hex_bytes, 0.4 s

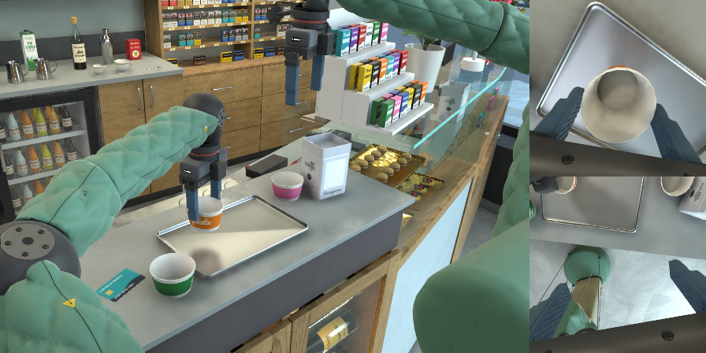R 88 262 903, 0 100 0, 46 0 89, 110. L -109 522 892, 0 100 0, 46 0 89, 74. Camera 609, 2 45 89, 100 -4 0

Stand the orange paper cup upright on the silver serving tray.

7F580B8008008008000005BFA039597F07F68035C2
